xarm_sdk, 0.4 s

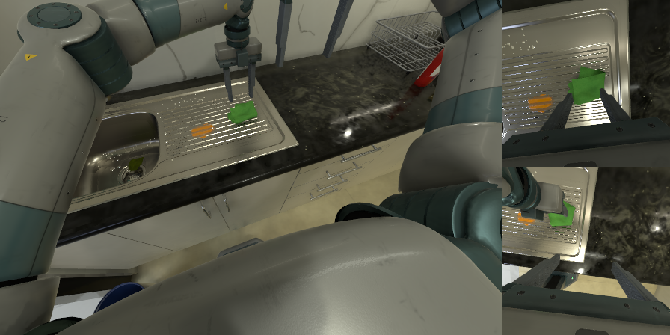R 515 -313 245, 0 0 -100, 0 -100 0, 128. L 644 -174 78, 0 1 -100, 0 -100 -1, 67. Camera 121 -27 460, 49 -18 -85, -34 -94 0
right.set_servo_cartesian([515.5, -313.3, 245.4, -179.9, 0.1, 0.0])
right.set_gripper_position(850)
left.set_servo_cartesian([644.1, -174.5, 78.4, -179.7, 0.1, 0.1])
left.set_gripper_position(442)

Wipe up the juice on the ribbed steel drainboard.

right.set_servo_cartesian([515.4, -313.0, 245.5, -179.9, 0.0, 0.0])
left.set_servo_cartesian([644.1, -177.6, 67.9, -179.9, -0.1, 0.0])
